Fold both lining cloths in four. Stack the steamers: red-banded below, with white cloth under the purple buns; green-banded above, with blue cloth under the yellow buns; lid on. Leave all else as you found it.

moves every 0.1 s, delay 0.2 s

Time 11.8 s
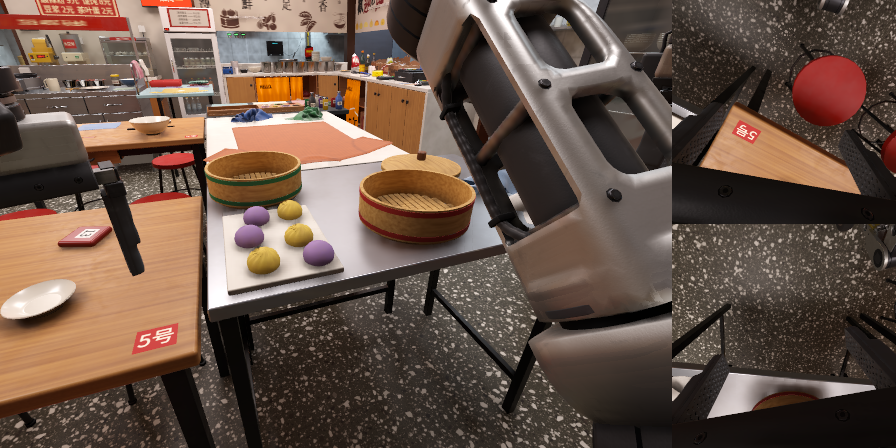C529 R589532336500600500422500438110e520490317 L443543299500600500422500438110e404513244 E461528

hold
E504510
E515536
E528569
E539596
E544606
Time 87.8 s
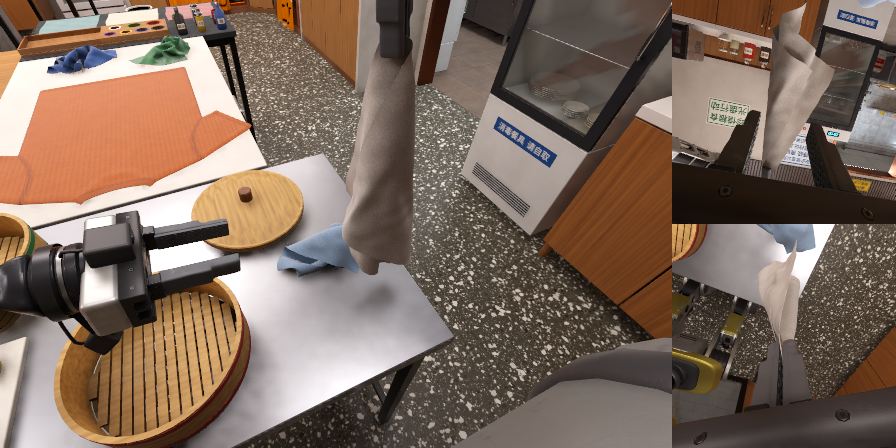C549 R513529328512599493550500586002e574488311 L471570306589517542458500591045e382564223 E476548

R501500501500485500500 L502500500499499500500
R501500501500483500500 L503501500499498501500e497494502
R501499502500482500500 L503501500e497494502
R502499502500482500500 L503501500500499501500
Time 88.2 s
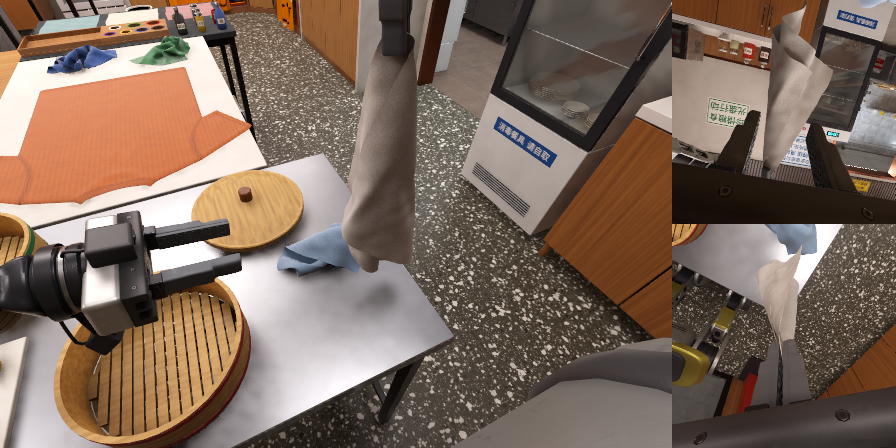C549 R513529328513599495536500593002e574487310 L472570306589518542457500590045e382564223 E476548

R501499501500482500500 L504501501500498500500
R501499501500482500500e502498498 L504501501499498500500
R501499501500482500500e502495496 L505502500
R501499502500482500500 L505501500500499501500
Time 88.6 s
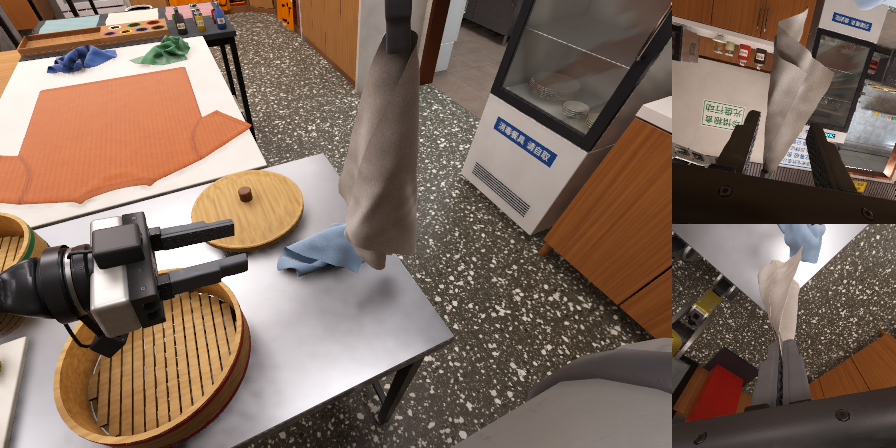C549 R514528329514599499510500600002e574488310 L473571306588519544455500589045e381562224 E476548

R501499502500482500500 L505502500500498501500
R501500501500482500500 L505502501499497501500
R501499501500482500500 L506503501499496502500
R501499501500481500500 L508503501499496502500
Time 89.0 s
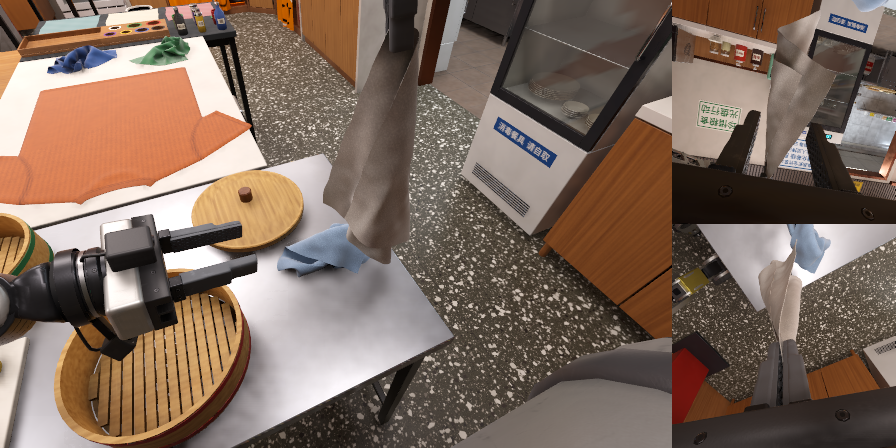C549 R514528329514599502482500598002e575487310 L475572306587520546453500588045e381561225 E476548

R501499501500481500500 L508503500499497502500
R501499502500482500500e504497496 L508503500499497502500
R501499502500482500500 L508502500499497501500
R501499501500482500500 L509502500498497501500
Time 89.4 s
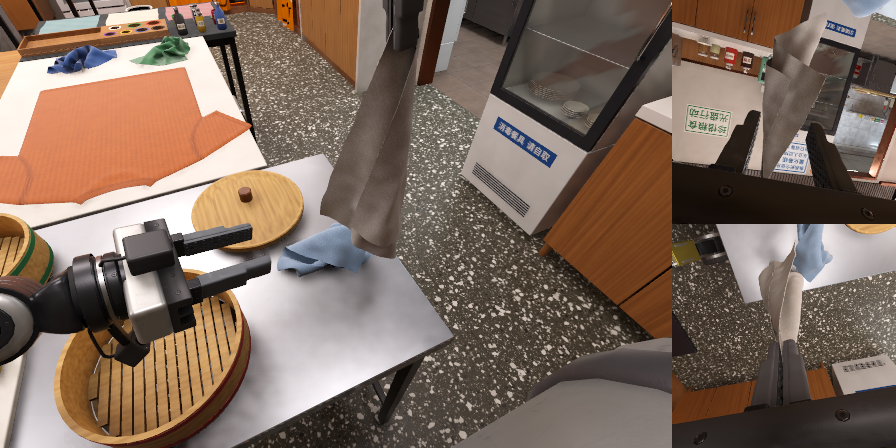C549 R515528330513599506455500589002e577488310 L478573306583523550448500586045e380556229 E476548

R501500501500482500500 L510503500498497501500e507517502
R501500501500482500500 L510503500499496501500e510523500
R501499501500482500500 L509503501499495502500
R502499502500482500500e505500497 L510503501499495502500
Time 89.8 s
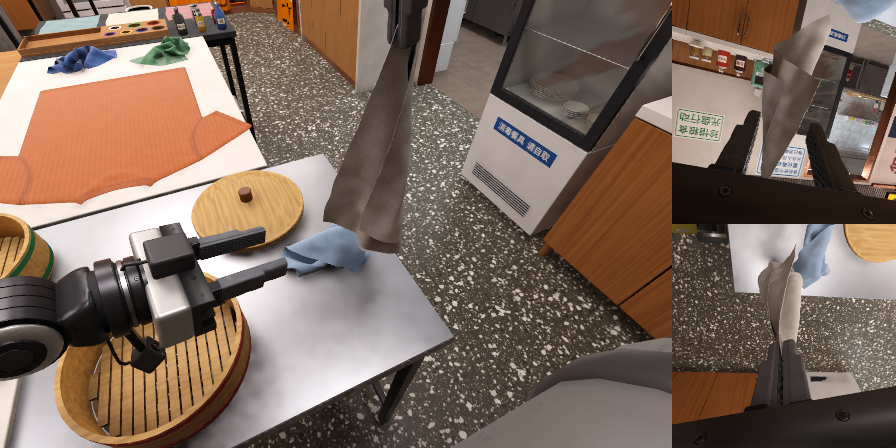C549 R515527330510599510433500574002e578488309 L482574306581525553445501583045e381557232 E476548

R502499502500482500500 L510504502499495502500
R501499501500482500500 L510504501499495502500
R500499501500482500500 L510503501499496502500
R501499501500481500500 L511504501498496502500
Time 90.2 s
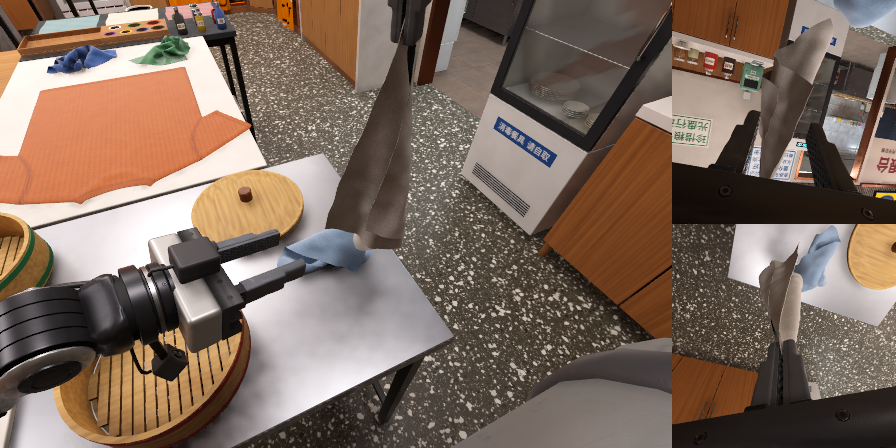C549 R516527331508599512415500553002e580488308 L487575307576528559439500579045e387568232 E476548

R501499502500482500500 L511504501498495502500
R501500502500483500500 L511504500499495502500
R501500501500484500500 L510503501499496501500
R501499501500488500500 L509502500499497501500
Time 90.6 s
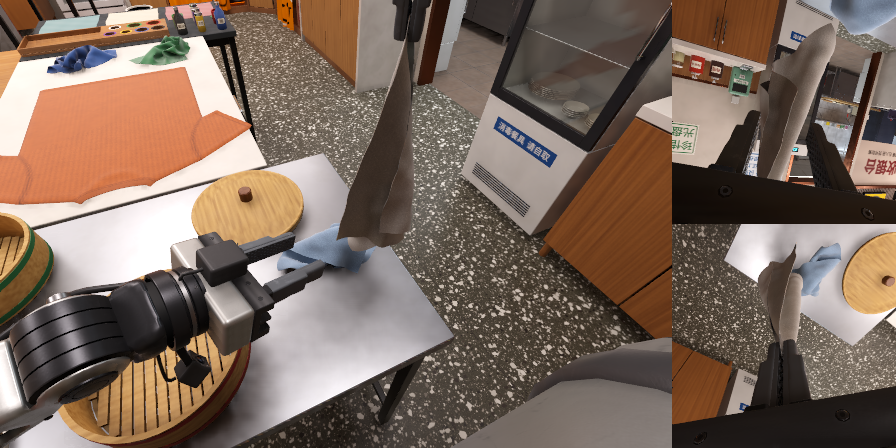C549 R516527332504599514404500528002e582490308 L491577307571532563434500575045e394576234 E476548

R501499501500491500500 L506501500500497501500
L503501500
hold
hold
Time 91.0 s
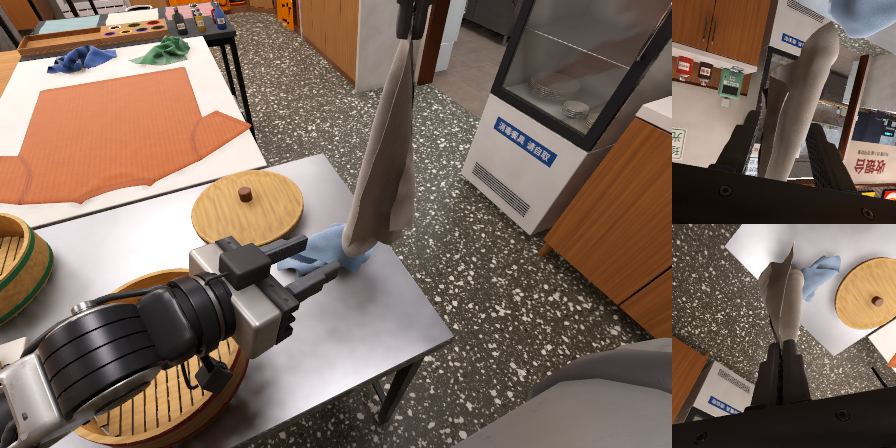C549 R517526332501599514400500509002e584491308 L495578307567534566430500571045e400581235 E476548

hold
hold
hold
hold
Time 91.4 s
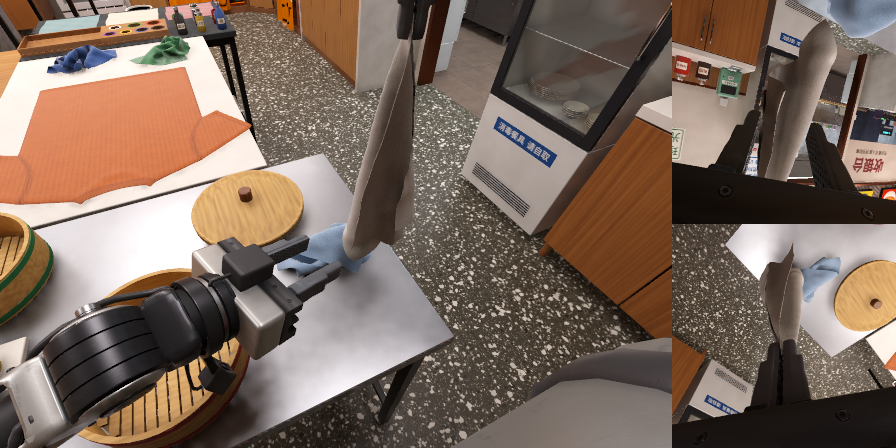C549 R517526332501599514400500508002e584491308 L495578307567534567429500571045e400582235 E476548

hold
hold
hold
hold
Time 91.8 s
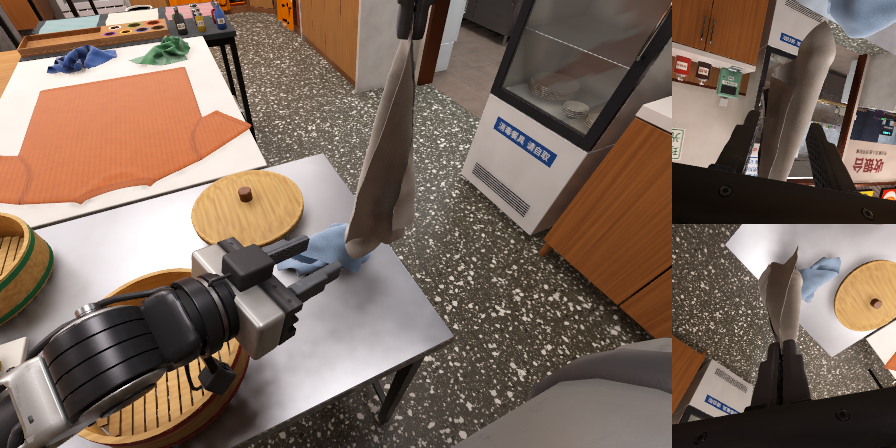C549 R517526332501599514400500508002e584491308 L495578307567534567429500571045e400582235 E476548

hold
hold
hold
hold
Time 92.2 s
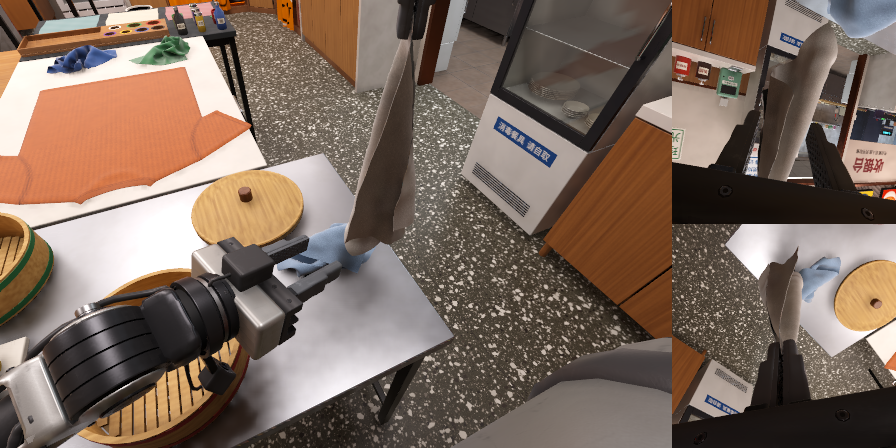C549 R517526332501599514400500508002e584491308 L495578307567534567429500571045e400582235 E476548

hold
hold
hold
hold
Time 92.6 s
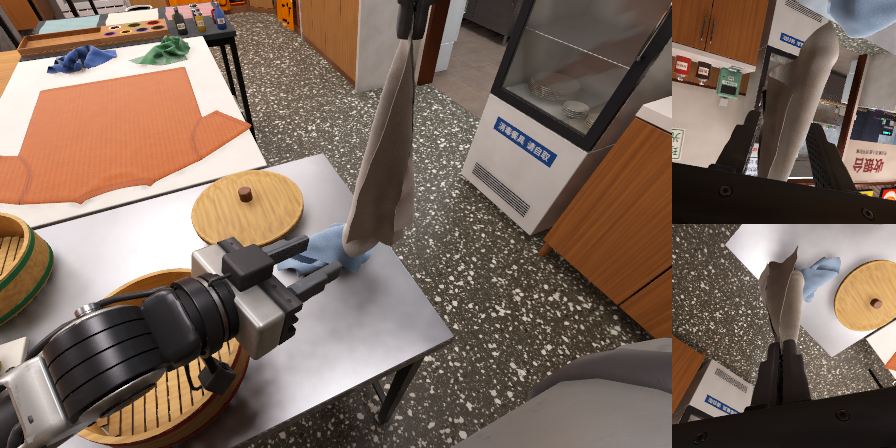C549 R517526332501599514400500508002e584491308 L495578307567534567429500571045e400582235 E476548

hold
hold
hold
hold
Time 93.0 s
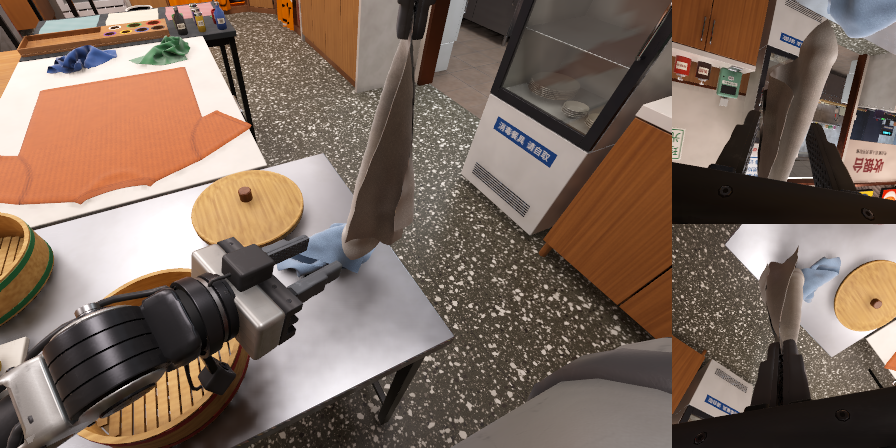C549 R517526332501599514400500508002e584491308 L495578307567534567429500571045e400582235 E476548

hold
L501503503501501499503
L503505506502502497496
L504508509504503496500
L506509511505503495497
L508508513506503493500
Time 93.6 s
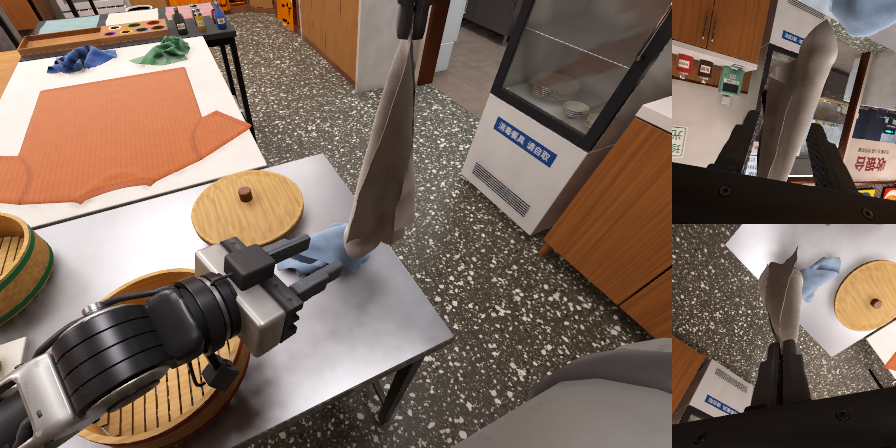C549 R517526332501599514400500508002e584491308 L496579308568531566430500572040e400582235 E476548

L510507513506504493500
L512506513505504494500
L512503513504502496497
L513503511503501498500
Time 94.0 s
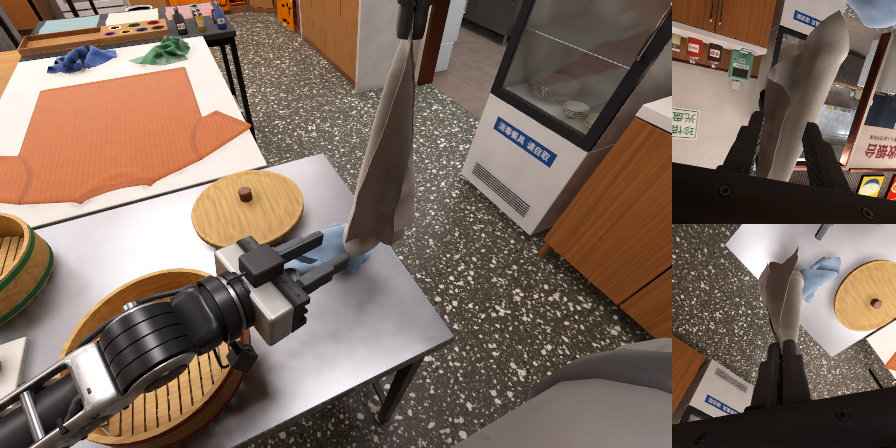C549 R517526332501599514400500508002e584491308 L499583314574520564434500575037e402583235 E476548

L512503510
L510501509500500500500
L508500506
L504500503
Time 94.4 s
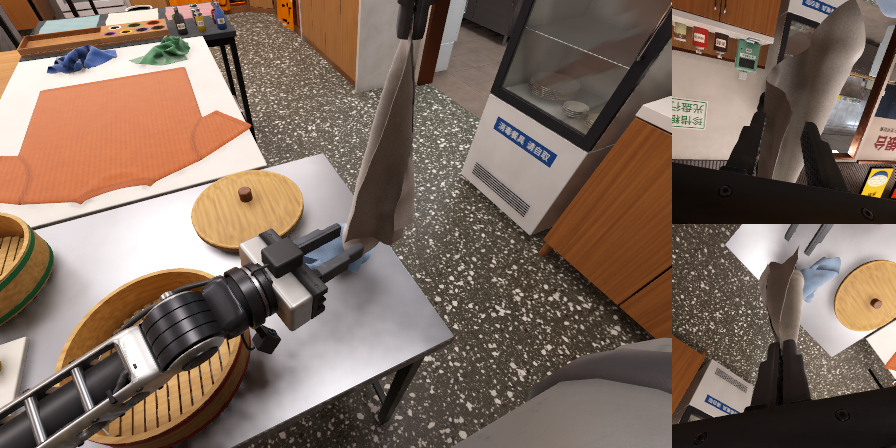C549 R517526332501599514400500508002e584491308 L505584319576514563436499577034e406584240 E476548

hold
hold
L500500500
L500500500500500500466
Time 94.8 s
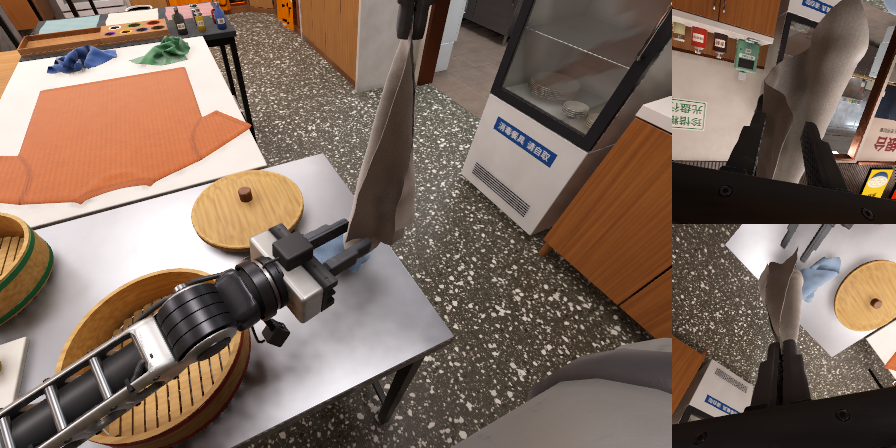C549 R517526332501599514400500508002e584491308 L507584320576514563436500577034e408585242 E476548

hold
hold
hold
hold
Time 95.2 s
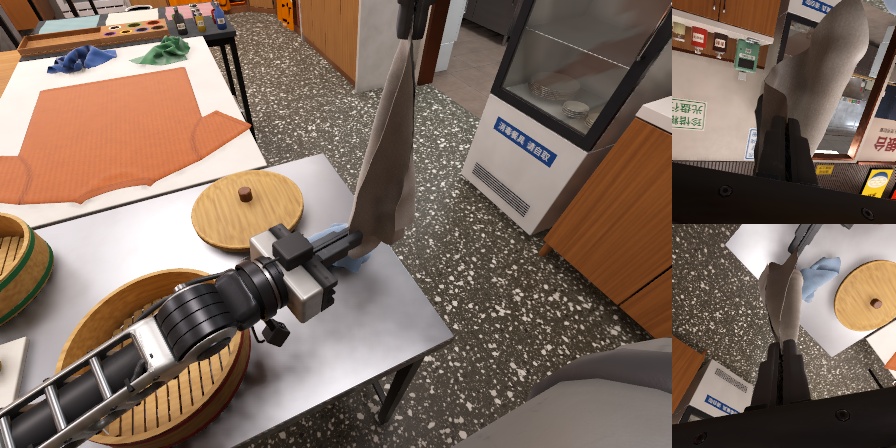C549 R517526332501599514400500508002e584491308 L507584320576514563436500577002e408585242 E476548

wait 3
R501499499498501501500 L499498498499500502500
R503498498497503502500 L497495496497501504500
R506498498496506503500e506499495 L494491493495502507500
R507498497495508503500e508496492 L493489491494502509500
R508498497494509504500 L492488490494502510500
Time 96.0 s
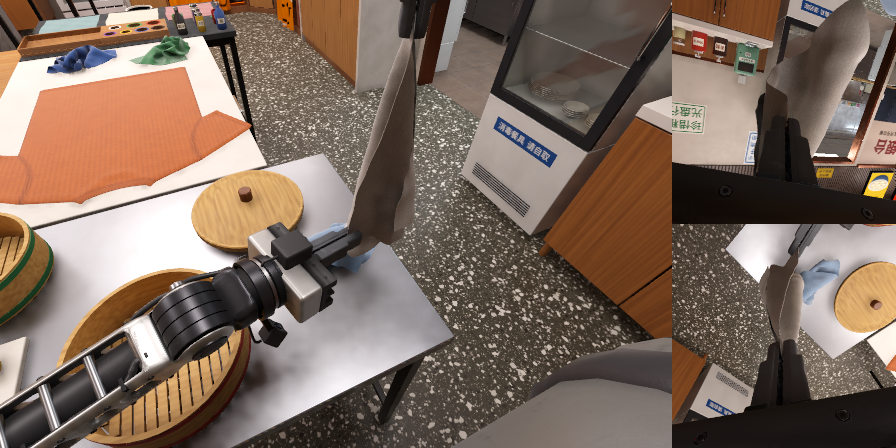C549 R517526332500599512401499510002e584492308 L506583320576517563436499577002e407584242 E476548

R509499497493509505500 L491487490493502510500
R510500497493509505500 L490487490493502511500
R510501496493510504500 L490487489493502511500
R509502496493510504500 L490486489493503511500
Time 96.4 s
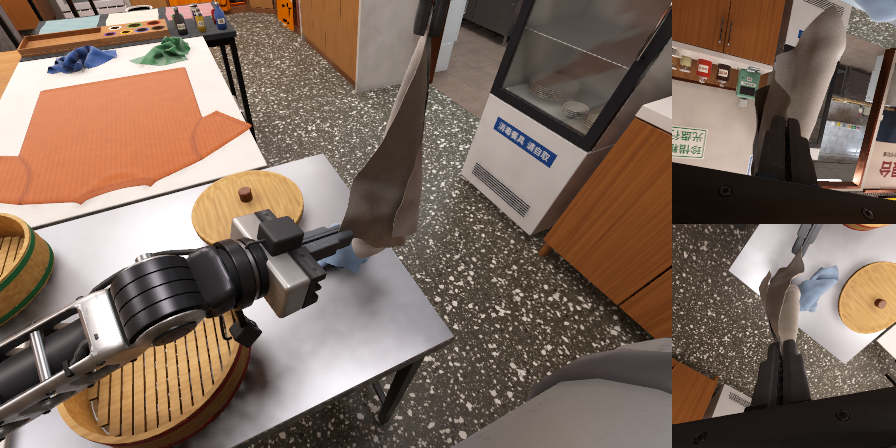C549 R521525330495600504403494523002e588492305 L503578315574534558439498579002e401574248 E476548

R509503496493510505500 L490486490493503511500
R510504497493510505500 L490487490493502511500
R510505496493510504500 L490487489493502511500
R509507496494510504500 L491487489493502511500
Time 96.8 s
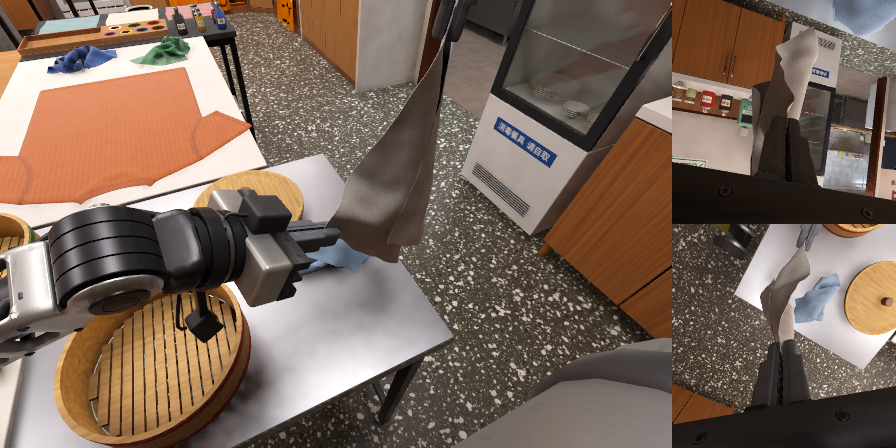C549 R525526329488599494408491538002e594496304 L498572311569551551442496582002e397562254 E476548

R509509496494509505500 L491487490493502511500
R509510495493509505500 L491488490493503511500
R509511495493510504500 L491488490493503511500
R508512495493510504500 L492489490493502511500
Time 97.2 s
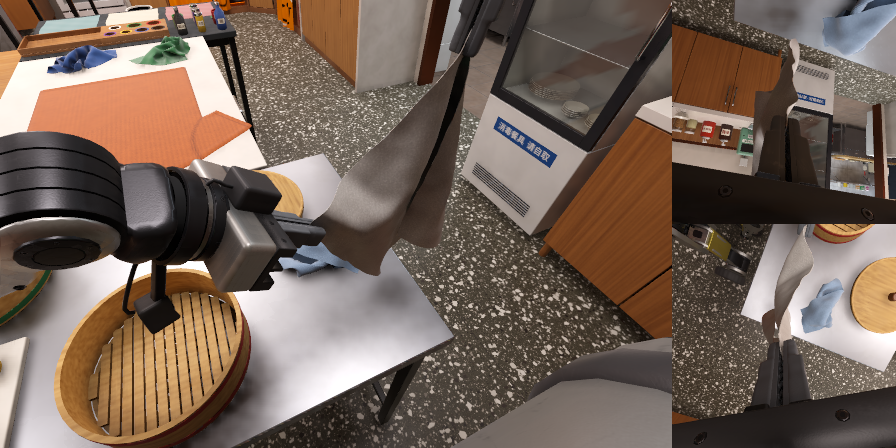C549 R529529327479597487415489552002e599501301 L494567306560567544445495583002e395550260 E476548

R507513495493510505500 L492490491493502511500
R507515495493510505500 L493490491493502511500
R506516494493509504500 L493491492493502511500
R505516494494509504500 L494492492493502511500
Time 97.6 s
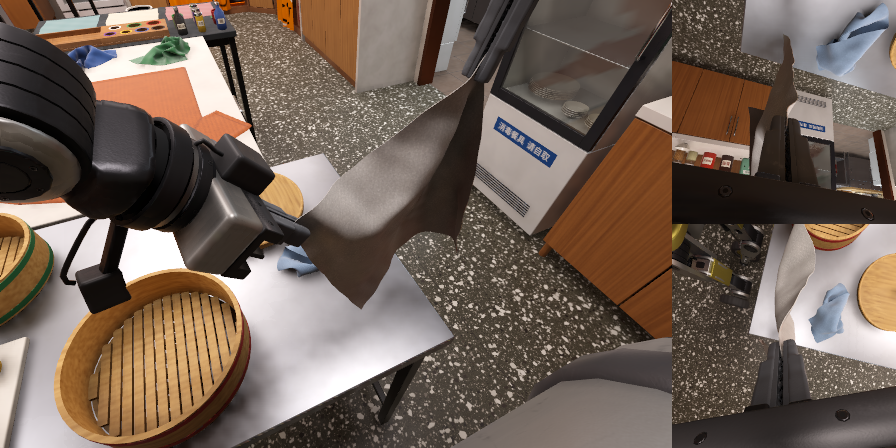C549 R532534325470594481425489565002e605509298 L490562302549580534449495586002e397540264 E476548

R505517494494510504500 L494493492492502511500
R505518494493510505500 L495494492492503511500
R505518494493510505500 L496495492493503511500
R504518493493510505500 L496496492493502511500
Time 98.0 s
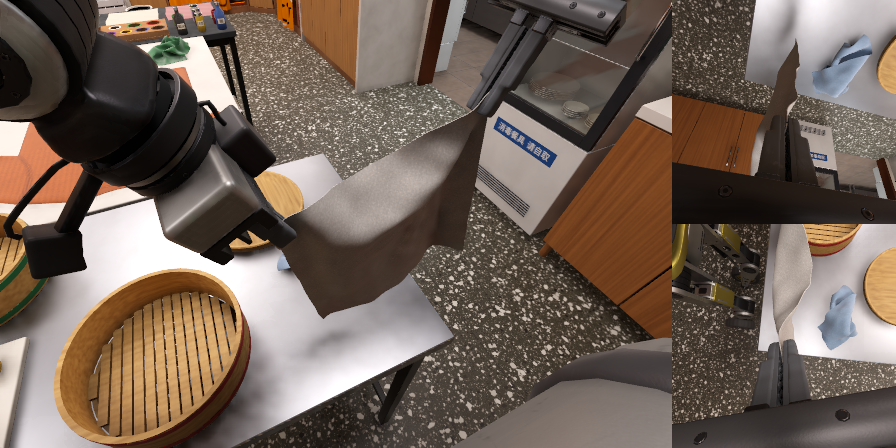C549 R535542322461589477436492576002e611517294 L487558298536590523452496588002e401531268 E476548

R504517493493510504500 L496496492493502511500
R503516493494509504500 L497497493494502510500
R502515494495508504500 L498498494494502509500
R502512495495507503500 L498498495495501507500
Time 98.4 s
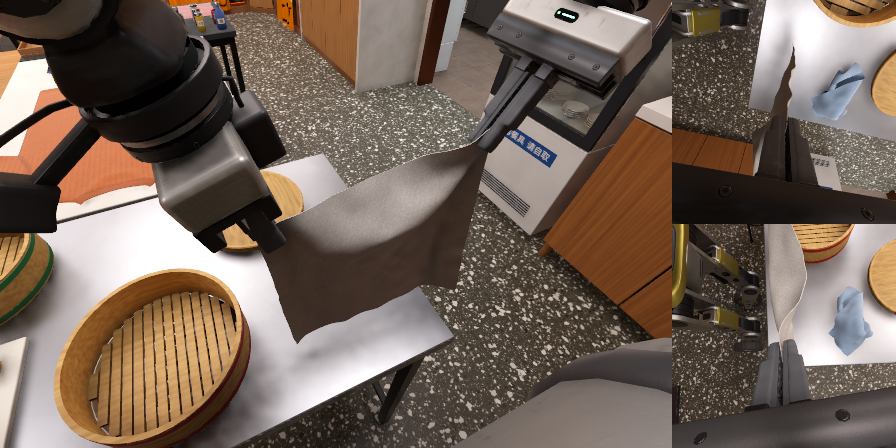C549 R537549319451583474449496586002e615527289 L485556295521597512456498590002e406524272 E476548

R501509496496505502500 L499499497497501506500
R500505498 L499500498
hold
hold
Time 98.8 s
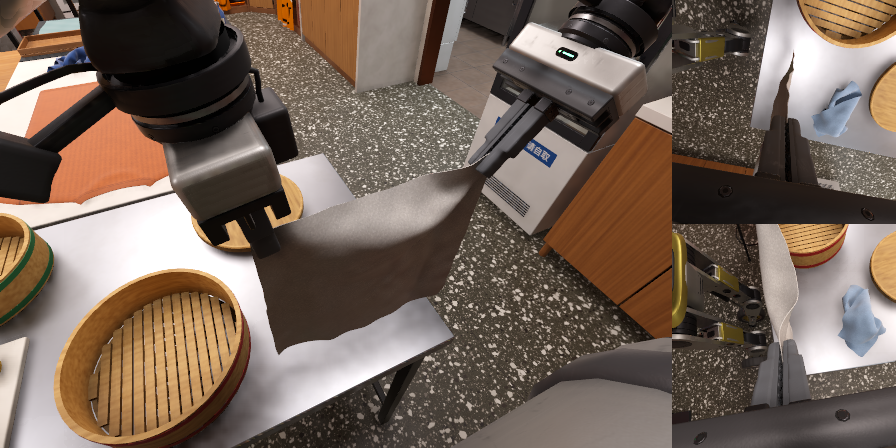C549 R537555317444579474458500591002e617534284 L484555293510599505458500591002e411520275 E476548

hold
hold
hold
hold
